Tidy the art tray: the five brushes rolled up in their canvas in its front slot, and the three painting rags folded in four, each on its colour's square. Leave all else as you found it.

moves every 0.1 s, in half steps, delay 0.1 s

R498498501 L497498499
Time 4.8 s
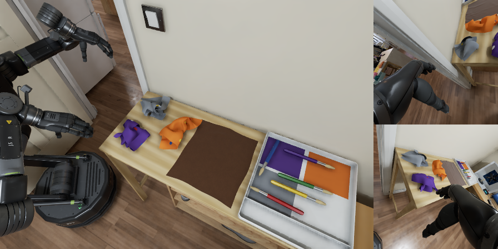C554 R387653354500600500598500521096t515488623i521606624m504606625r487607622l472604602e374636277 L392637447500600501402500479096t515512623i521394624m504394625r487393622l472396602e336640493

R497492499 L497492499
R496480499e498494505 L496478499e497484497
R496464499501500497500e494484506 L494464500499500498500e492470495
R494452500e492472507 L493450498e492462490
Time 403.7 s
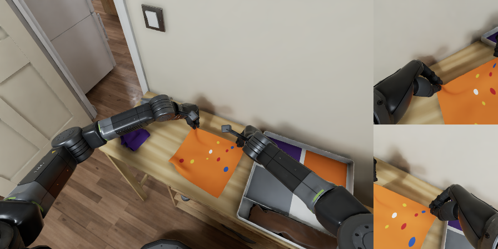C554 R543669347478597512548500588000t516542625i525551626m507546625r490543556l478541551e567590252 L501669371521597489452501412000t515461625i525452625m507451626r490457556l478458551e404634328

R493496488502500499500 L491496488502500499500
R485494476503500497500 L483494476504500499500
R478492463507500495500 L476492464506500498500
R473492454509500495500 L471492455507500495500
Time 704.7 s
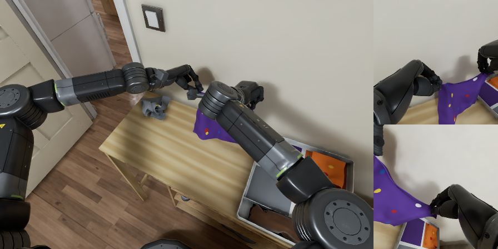C554 R545624356542590507546472584000t514542626i524553626m504552628r489543556l478541551e555591264 L505624378564576491454529416000t515459625i524449626m507453624r490457556l478459551e390592332

R510502516 L512500515504498501500
R506500506 L506500506
R502498499502500499500
hold
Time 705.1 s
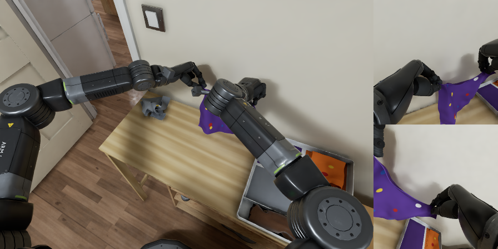C554 R547625361541591510546470583000t514542626i524553626m504552628r489543556l478541551e554593265 L508625382563577494454531416000t515459625i524449626m507453624r490457556l478459551e394593333

hold
hold
hold
hold
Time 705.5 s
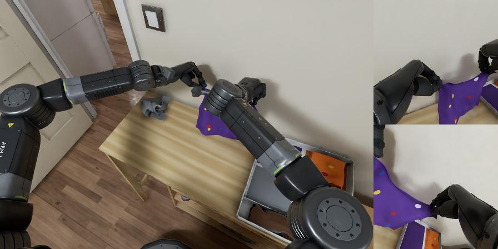C554 R547625361541590511546469583000t514542626i524553626m504552628r489543556l478541551e554593265 L508625382563577494455531416000t515459625i524449626m507453624r490457556l478459551e394593333

R503498497
hold
hold
hold
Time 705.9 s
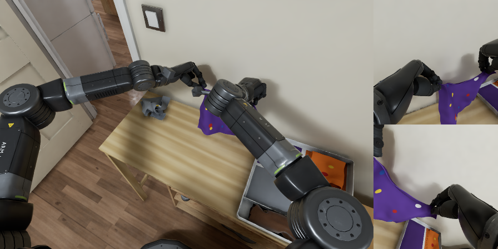C554 R547625361541590511546469583000t514542626i524553626m504552628r489543556l478541551e554593265 L508625382563577494455531416000t515459625i524449626m507453624r490457556l478459551e394593333

hold
hold
hold
hold
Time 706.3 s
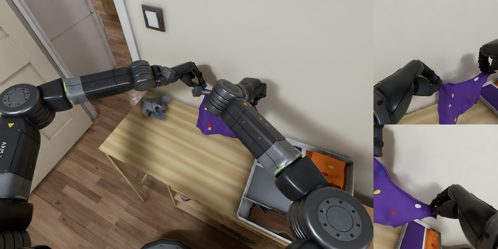C554 R547626361541590511546469583000t514542626i524553626m504552628r489543556l478541551e554593265 L508625382563577494455531416000t515459625i524449626m507453624r490457556l478459551e394593333

hold
R496504489 L497506491
R491512482 L491514482
R487522475 L487524475502500499500
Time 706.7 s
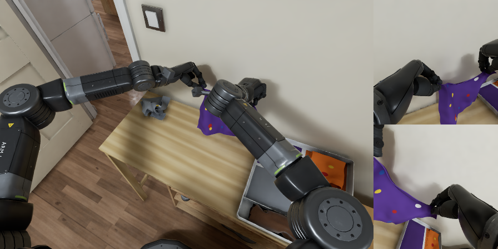C554 R547626360541590511546469583000t514542626i524553626m504552628r489543556l478541551e555593264 L507626382563577494455531416000t515459625i524449626m507453624r490457556l478459551e393593333

R483528470 L483528472
R482530468 L482532468
R483528466 L483530466
R483526466 L485528465
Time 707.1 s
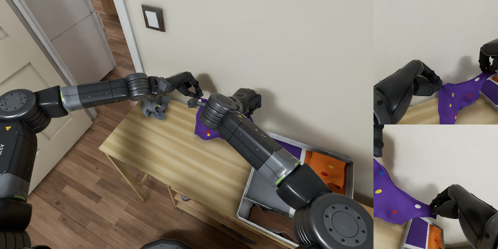C554 R544632355541590511546469583000t514542626i524553626m504552628r489543556l478541551e557596263 L504632376563577495455531416000t515459625i524449626m507453624r490457556l478459551e388597332

R483526464 L485526463498500501500
R483524464499500503500 L482526462e479516495
R481522464 L483528464
R479524465 L483528464
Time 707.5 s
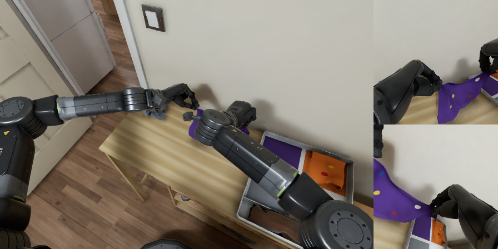C554 R540638347541591511546469583000t514542626i524553626m504552628r489543556l478541551e560599260 L500639369563577494455531416000t515459625i524449626m507453624r490457556l478459551e383602331

R481524464498500501500 L483524464498500501500
R481526464 L483522466
R480526463e508508493 L483524464499502503500
R483526464499500503500 L481524464
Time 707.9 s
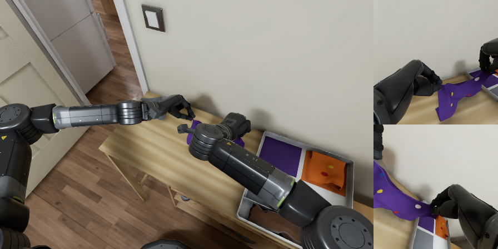C554 R535644340540591510546470584000t514542626i524553626m504552628r489543556l478541551e562603259 L496645362563577494455530416000t515459625i524449626m507453624r490457556l478459551e378608329

R483524464 L481524464499500503500
R482528462499500503500 L483524464499498503500
R484528461499500503500 L485526463499500504500
R485528463497498503500 L483526464
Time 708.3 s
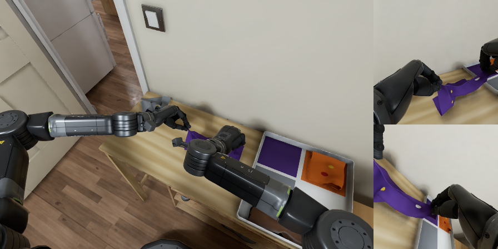C554 R531650332539591510546471584000t514542626i524553626m504552628r489543556l478541551e563606258 L492650354562578493455528416000t515459625i524449626m507453624r490457556l478459551e373612327

R483524464499498503500 L483524466499500503500
R481524464499500504500e502512495 L483524464499498503500e487510492
R481524464499500504500e504510494 L482526462499500503500
R483524464498500505500 L480526463499500504500
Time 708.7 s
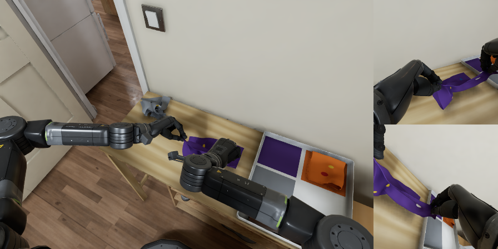C554 R527656325537592510546473584000t514542626i524553626m504552628r489543556l478541551e564609256 L488656347560580493454527415000t515459625i524449626m507453624r490457556l478459551e370615325

R483526466498500505500 L481524464498500505500
R484526467498498507500 L483524466498500505500
R486524467498498507500 L484524467498500505500
R487522469498498507500 L487524469498500505500
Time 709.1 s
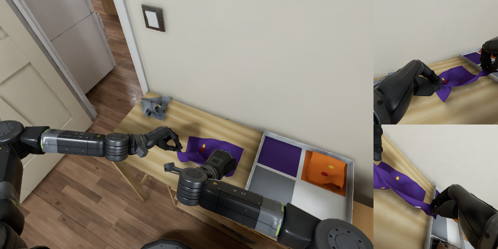C554 R523662318533594509547476585000t514542626i524553626m504552628r489543556l478541551e565613255 L484662340557581492454524415000t515459625i524449626m507453624r490457556l478459551e367617323

R490518472500500506500 L488522472
R492516477499500504500 L491516476499500503500
R494510483 L494510483499498503500
R496504489 L497504491
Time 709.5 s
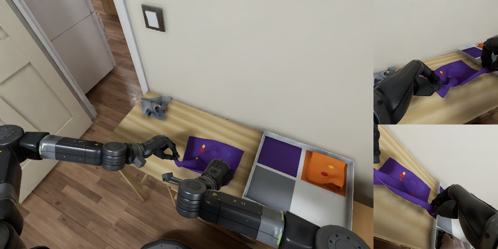C554 R521666312529595508547478585000t514542626i524553626m504552628r489543556l478541551e566617253 L481667334555583491453522414000t515459625i524449626m507453624r490457556l478459551e365620321

R498500494501500502500
L501498497
hold
hold
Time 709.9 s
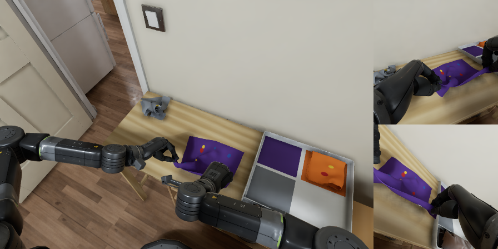C554 R520667311528596509547479585000t514542626i524553626m504552628r489543556l478541551e566618252 L481668333555583491454521414000t515459625i524449626m507453624r490457556l478459551e365620321

R501494496 L497492497501500502500
R499488492 L494486494
R500482489500498500500e504484499 L489482493501500502500
R500478487 L487478492501500504500
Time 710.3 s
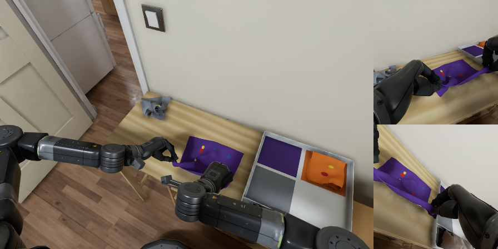C554 R520666310528596509547479585000t514542626i524553626m504552628r489543556l478541551e566617252 L480667333554584491453521414000t515459625i524449626m507453624r490457556l478459551e364620321

R498480484498500501500 L486478490501500504500
R498486482497500503500 L485482488501500504500
R495498481496500506500 L486494486498500507500
R495510481496500506500 L489508483496500508500
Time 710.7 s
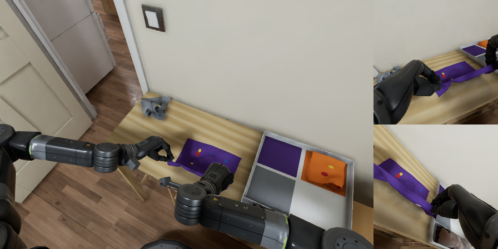C554 R519663307526596507547481586000t514542626i524553626m504552628r489543556l478541551e567615252 L476663331552585492453520414000t515459625i524449626m507454624r490457556l478459551e362617320

R496516482496500506500 L492514484496500508500
R497514486496500506500 L493514488496498506500
R498510488 L495510491497498503500
R499506492499498503500 L495506493499500503500
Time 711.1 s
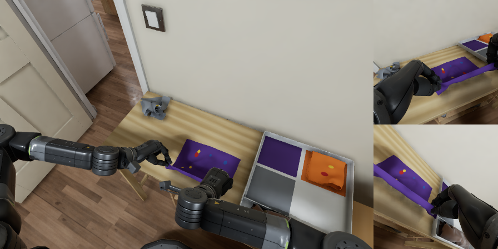C554 R518666304522597504548485587000t514542626i524553626m504552628r489543556l478541551e568617250 L475666328548587489453515413000t515459625i524449626m507454624r490457556l478459551e362617320

R500502494
hold
hold
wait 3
R508496505498502501500 L504494505499500503500e506490506
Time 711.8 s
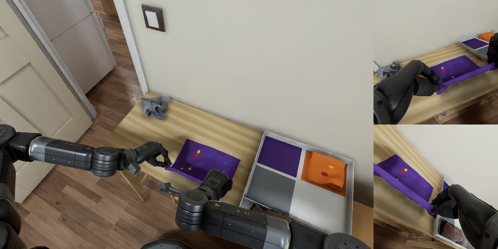C554 R517666304521598504547486587000t514542626i524553626m504552628r489543556l478541551e568618249 L474667327547588489452514413000t515459625i524449626m507454624r490457556l478459551e362617320

R514494516497502503500 L511494513497500503500e515486512
R520492525 L520492520497500503500
R521492529498500505500 L525492527495500504500
R522494532496500506500 L525494529496500506500
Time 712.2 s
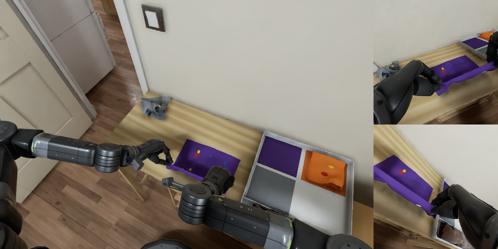C554 R519666307520598502548488587000t514542626i524553626m504552628r489543556l478541551e569617249 L476666330545588487452512413000t515459625i524449626m507454624r490457556l478459551e364615322

R523494534496500506500e504486499 L524496530496500506500
R522496532496500506500 L521498529496498506500
R522500530496500506500 L519502529494498506500
R519508529496500508500 L517508528494500506500
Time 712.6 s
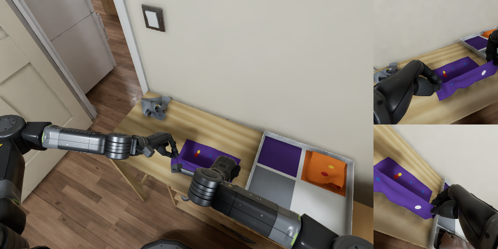C554 R524665314516599499548493587000t514542626i524553626m504552628r489543556l478541551e570615248 L481666337541589484452506412000t515459625i524449626m507454624r490457556l478459551e371613326

R517512530495500508500 L517512528494500506500
R517514530495500508500 L517514530494500506500
R520514531495500510500 L517514530495500508500e534492513
R519514529495500510500 L518514527495500508500e534490513
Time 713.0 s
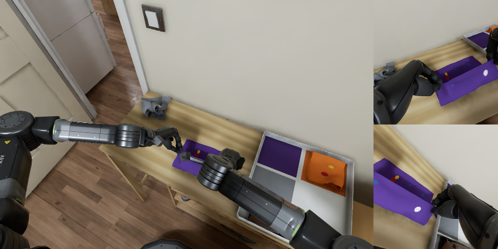C554 R527668321510599494549500587000t514542626i524553626m504552628r489543556l478541551e569616249 L485669343537590479452499412000t515459625i524449626m507453624r490457556l478459551e377613328

R519516529495500508500 L518512526494500506500e534494511
R520518527495500508500 L516516526494500506500e529498509
R520518525495500508500 L516516526494500506500
R518518526495500508500 L516518526495500508500
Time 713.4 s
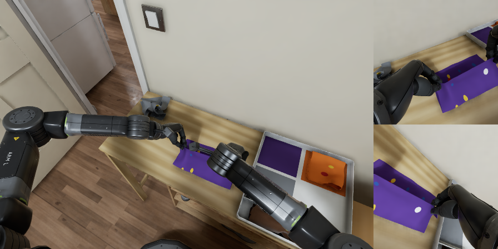C554 R531672328503599489548508587000t514542626i524553626m504552628r489543556l478541551e568617250 L488673350532591474452492413000t515459625i524449626m507453624r490457556l478459551e384611331

R516520526495502510500 L513520525496500508500
R515520524497502510500 L515520524496500508500
R514522522496500508500 L514522522495500508500
R514520522496500508500 L514520521494500506500
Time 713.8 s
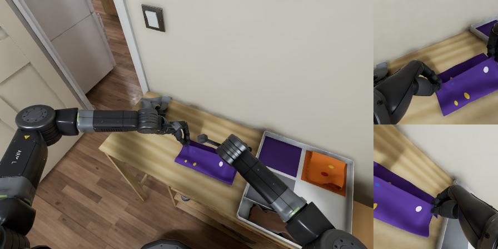C554 R535677334496599485548515586000t514542626i524553626m504552628r489543556l478541551e566619252 L492678355526592470452485413000t515459625i524449626m507453624r490457556l478459551e391612332

R514518521496500508500 L513516519496500506500
R512514515498502505500 L510510516498500505500
R508508510499502504500 L505506509
R503502503 L501502504
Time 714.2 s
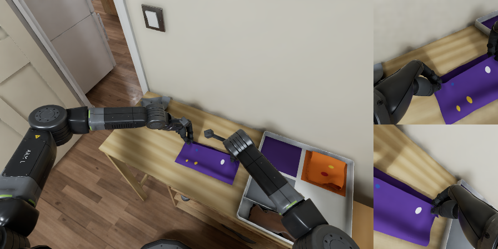C554 R537681338491598482548520586000t514542626i524553626m504552628r489543556l478541551e564621254 L494682360522592467453480414000t515459625i524449626m507453624r490457556l478459551e398614333

R502500499500500500500 L500500500500500500500
R499498498
hold
hold
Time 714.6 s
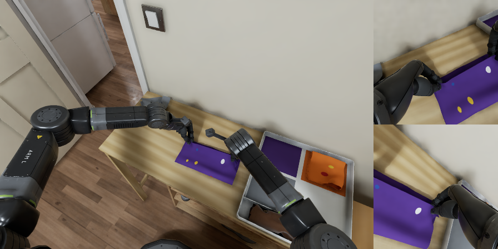C554 R538682339490598481548521585000t514542626i524553626m504552628r489543556l478541551e563622254 L494682361522592466453479414000t515459625i524449626m507453624r490457556l478459551e398614333

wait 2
R502494499 L501494497
R503490501 L502490499
R503488503e499488504 L503486503
R503488503 L504486505
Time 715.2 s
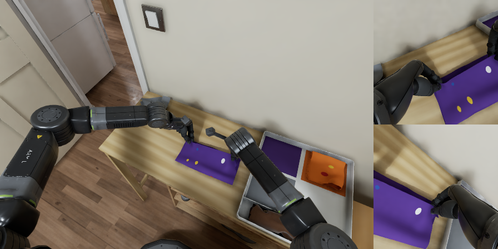C554 R538681340490598482548521585000t514542626i524553626m504552628r489543556l478541551e563621255 L495681361522592466453479414000t515459625i524449626m507453624r490457556l478459551e398614333

R504490505 L504488505
R505494507501498502500 L505492507
R502502506 L505500507
R501508504 L505508507
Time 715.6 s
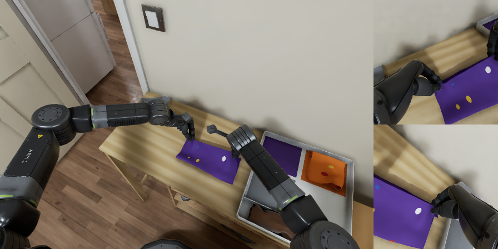C554 R539680341490598482547521586000t514542626i524553626m504552628r489543556l478541551e563620255 L496680363522592466453479414000t515459625i524449626m507453624r490457556l478459551e400613334

R501510502 L502510506e511502500
R501510502 L501508504e509500501
R503506501 L503504501
R502502499 L500502500
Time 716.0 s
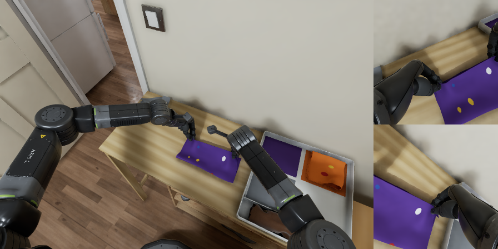C554 R539682342490598482547521586000t514542626i524553626m504552628r489543556l478541551e562621256 L496682364521592466453479414000t515459625i524449626m507453624r490457556l478459551e401614334

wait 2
L499498498
hold
Li497510496
Rt502512496i499497498m502494495r500499502l500499501 Lt501491496i499504498m499499499r500501502l500501501
Rt501495499i500508500m502507498r500499504l501498505 Lt500505499i500489501m500487501r500501504l501501505
Rt501484499i500515500m502518499r501497507l501497506 Lt500516500i500485500m500481502r500503507l501503506
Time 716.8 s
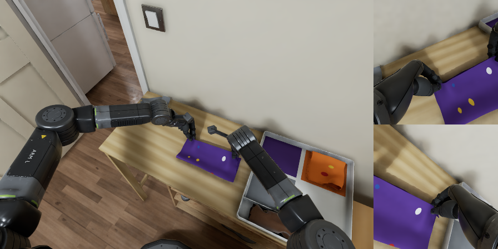C554 R539682343490598482547521586000t514542626i524554626m504553628r490543556l478541551e562621256 L496683364522592466453479414000t515459625i525448626m507453624r490457556l478459551e402614334

Rt500481499i500515500m501516498r500498508l501499507 Lt499518500i500484499m500479501r500502508l501501507
R499498498i500510499r500499505 Li499490499r500501505
Rt500494499i500503499m500503498r500500502 Lt500505500m500495500r500500502
Rr500500501l500500501 Lr500500501l500500501
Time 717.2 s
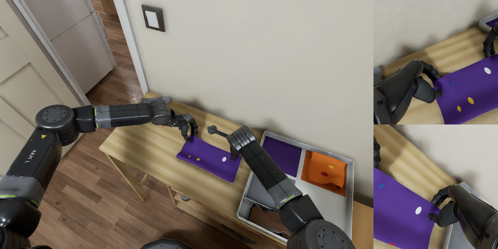C554 R539682343490598482547521586028t515526625i524569626m506569626r490540565l479539559e562621256 L496683364522592466453479414028t515475624i524432625m507431625r490460565l479461559e402614334

Rm500499500r500500501 Lt500499500m500501500
hold
L500498500
R505494502502500499500 L502492506
R509488507 L502484512501500497500
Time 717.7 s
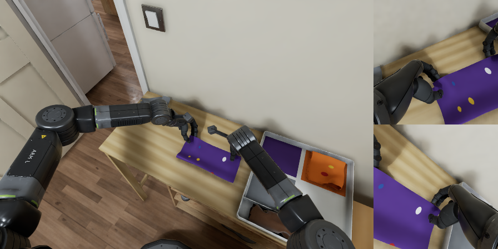C554 R539683343490598482547521586029t515525624i524569625m506569625r490540566l479539559e562621256 L496683365522592466453479414029t515475624i523431625m507431625r490460566l479461559e402614334

R512478509503500497500 L497470516505500496500
R513468506505498496500 L490460519508500497500
R510464505509496495500 L487456517511500496500
R507466502509496497500 L486458516511500496500
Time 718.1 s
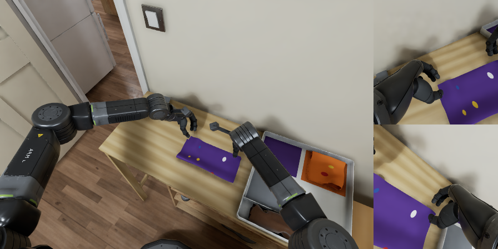C554 R542678345492598485546517587029t515525624i524569625m506569625r490540566l479539560e562620256 L496676369523592470453484413029t515475624i523431625m507431625r490460566l479461559e400612334

R505466502509496497500 L484458514511500496500
R505464502509494495500 L483460512511500496500
R497466499507492495500 L476464509511500496500e469480496
R485470493508488497500 L468466505512500498500
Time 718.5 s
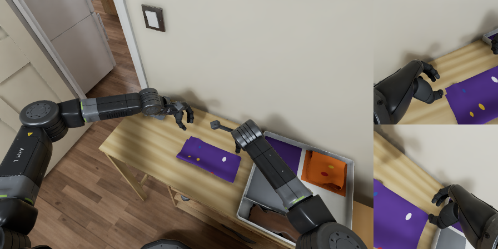C554 R543671346496600491543510590029t515525624i524569625m506569625r490540566l479539560e564617255 L492668372526594478452493412029t515475624i523431625m507431625r490460566l479461560e395609333

R480472490508486497500 L464468500513500500500
R477472489506486498500 L463470498511500500500
R477472489506488498500e508486493 L464470500511500500500
R477472489506488498500e508484493 L466470500511500500500
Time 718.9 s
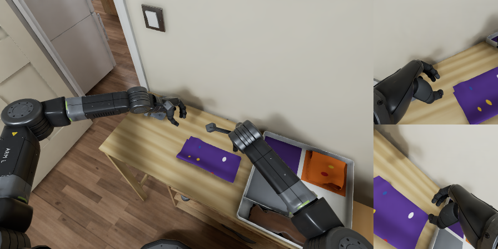C554 R539665345498600496534505594029t515525624i524569625m506569625r490540566l479539560e567615252 L484662374527595487453501412029t515475624i523431625m507431625r490460566l479461560e386605332

R478474491506488498500 L468474499511500500500
R480478492506488498500 L471476498509500501500
R485482493504490499500 L480480499506500500500
R492488495503494501500 L487486498504500501500
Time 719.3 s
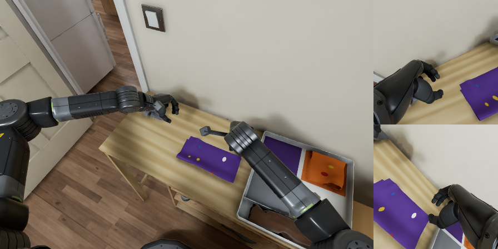C554 R534660343500600500526500597029t515525624i524569625m506569625r490540566l479539560e568613251 L478657374527596494453507412029t515475624i523431625m507431625r490460566l479461560e379603330

R496494495 L493492498
L497496499502502499500
L501498497
L501498496500500500500
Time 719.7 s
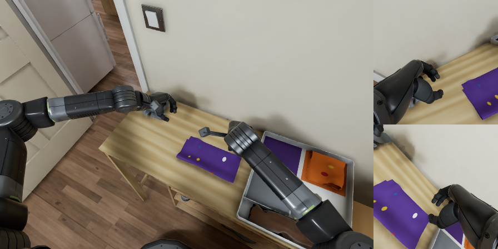C554 R533659343500600500524500597029t515525624i524569625m506569625r490540566l479539560e569612250 L476656375527596495452509413029t515475624i523431625m507431625r490460566l479461560e377603329

hold
R499498498t500496500i500504500m500504500
R492500501500492500500t500494500i500506500m500506500 L496498499
R484504504500484500500 L492498503
R474506505502476499500 L487498505
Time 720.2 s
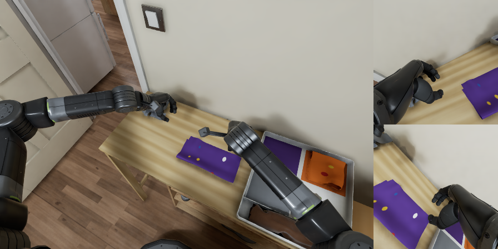C554 R533659343500600500522500598035t515522624i524572625m506572625r490540566l479539560e568613251 L476655374527596495452509413029t515475624i523431625m507431625r490460566l479461560e376603329

R467510508502472499500 L483498506501500502500
R465512508500470500500 L481498507
R467512508500468500500 L482496509
R465510508500468500500 L482496509501500502500
